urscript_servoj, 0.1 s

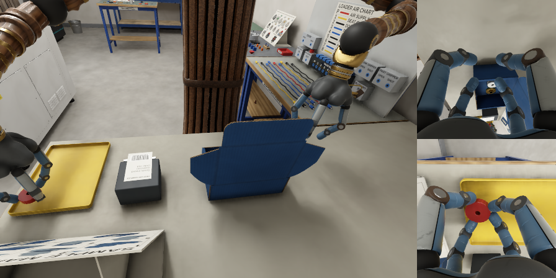R joints 67 67 -94 67 69 -78 -135, 687 -618 54, 0 0 -100, -75 66 0, 38, tips 0 -39 178, 17 1 176, 1 18 176, -42 1 178. L joints 66 75 -107 121 67 -71 -71, 581 236 157, 14 -17 -98, 65 76 -4, 55, tips 0 37 179, 37 0 179, 0 -37 179, -37 0 179. Torso joints 500. Base. Camera 1075 -183 549, -76 12 -64, 10 99 6
servoj([1.1686, 1.1641, -1.6341, 1.1778, 1.2096, -1.3565, -2.3546]) # right
rq_move(206) # right
set_thumb([0.000, -0.039, 0.178]) # right
set_index([0.017, 0.001, 0.176]) # right
set_middle([0.001, 0.018, 0.176]) # right
set_ring([-0.042, 0.001, 0.178]) # right
servoj([1.1454, 1.3148, -1.8629, 2.1202, 1.1610, -1.2438, -1.2394]) # left
rq_move(184) # left
set_thumb([0.000, 0.037, 0.179]) # left
set_index([0.037, 0.000, 0.179]) # left
set_middle([0.000, -0.037, 0.179]) # left
set_ring([-0.037, 0.000, 0.179]) # left
set_torso([0.500])
set_base([0.000, 0.000, 0.0000])

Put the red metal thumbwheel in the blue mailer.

servoj([1.1682, 1.1699, -1.6284, 1.1833, 1.2152, -1.3680, -2.3536]) # right
rq_move(225) # right
set_thumb([0.000, -0.023, 0.171]) # right
set_index([0.004, -0.001, 0.168]) # right
set_middle([-0.002, 0.004, 0.168]) # right
set_ring([-0.020, -0.003, 0.168]) # right
servoj([1.1449, 1.3145, -1.8631, 2.1193, 1.1607, -1.2435, -1.2396]) # left
set_thumb([0.000, 0.038, 0.179]) # left
set_base([0.000, 0.000, 0.0001])
